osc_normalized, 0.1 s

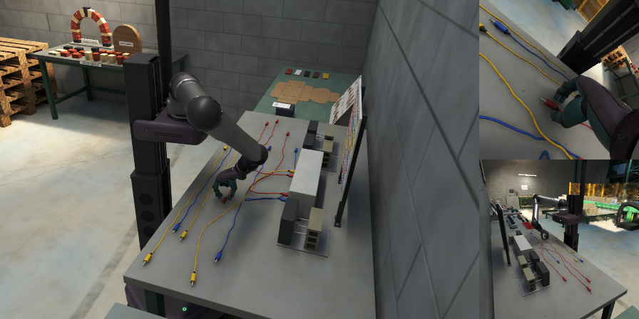R 239 -103 23, -1 0 -100, -99 16 1, 25, tips 15 27 124, 23 67 125, 6 66 125, -10 41 66, -22 39 60. Base. Camera 400 -1215 855, -9 86 -51, 99 13 5

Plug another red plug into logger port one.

[0.001, 0.000, -0.011, 0.000, 0.000, 0.000, 0.49, 0.000, 0.000, 0.000, 0.000, 0.000, 0.000, 0.000, 0.000, 0.000, 0.000, 0.000, 0.000, 0.000, 0.000, 0.000, 0.000, 0.000, 0.000]
